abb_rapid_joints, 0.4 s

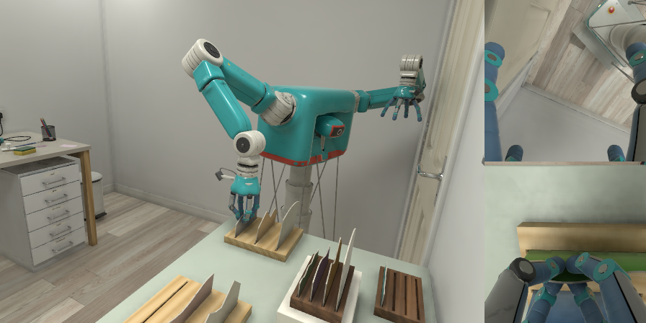R joints 52 129 -96 130 -91 43 131, 176 -557 63, 1 -5 -100, 46 88 -4, 7, tips 0 -10 123, 10 0 124, 0 10 124, -10 0 124. L joints 81 70 -34 129 -59 112 -5, 299 249 320, 0 0 -100, 0 -100 0, 126, tips 0 73 123, 73 0 123, 0 -73 123, -73 0 123. Torso joints 441. Base. Camera 704 -1128 451, -66 70 -28, 71 70 5
T_ROB_R: MoveAbsJ [52.4,128.8,-96.5,130.5,-91.3,43.3,130.6], vmax, fine, tool0;
T_ROB_R: g_MoveTo 6.6;
T_ROB_R: Set_thumb [0.0,-9.6,123.3];
T_ROB_R: Set_index [10.3,0.0,123.8];
T_ROB_R: Set_middle [0.0,10.4,123.8];
T_ROB_R: Set_ring [-10.3,0.0,123.9];
T_ROB_L: MoveAbsJ [80.6,69.6,-34.3,129.0,-59.4,112.4,-4.8], vmax, fine, tool0;
T_ROB_L: g_MoveTo 126.1;
T_ROB_L: Set_thumb [0.0,72.7,123.1];
T_ROB_L: Set_index [72.8,0.0,123.1];
T_ROB_L: Set_middle [0.0,-72.8,123.1];
T_ROB_L: Set_ring [-72.8,0.0,123.1];
Set_torso [440.8];
Set_base [0.0,0.0,0.0];

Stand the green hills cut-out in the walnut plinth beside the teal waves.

T_ROB_R: MoveAbsJ [52.8,130.6,-95.4,130.9,-89.4,44.7,128.9], vmax, fine, tool0;
T_ROB_R: g_MoveTo 0.0;
T_ROB_R: Set_thumb [0.0,1.1,118.0];
T_ROB_R: Set_index [-6.1,0.0,115.6];
T_ROB_R: Set_middle [0.0,-5.8,115.6];
T_ROB_R: Set_ring [5.9,0.0,114.8];
T_ROB_L: MoveAbsJ [80.6,69.6,-34.2,129.1,-59.4,112.4,-4.8], vmax, fine, tool0;
